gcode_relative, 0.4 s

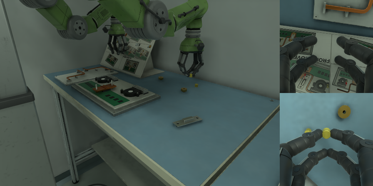R 537 -119 61, 0 0 -100, -87 50 0, 9, tips 18 -12 146, 18 13 146, -18 7 146, -18 -4 146. L 460 316 108, 0 0 -100, -12 99 0, 29, tips 18 23 146, 18 -22 147, -18 -23 146, -18 23 146. Base. Camera -115 -557 283, 59 70 -39, 76 -65 -1

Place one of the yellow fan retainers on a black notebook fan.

T1 G91 G1 X-17.2 Y8.0 Z0.8 A0.0 B0.0 C2.1 S0.0
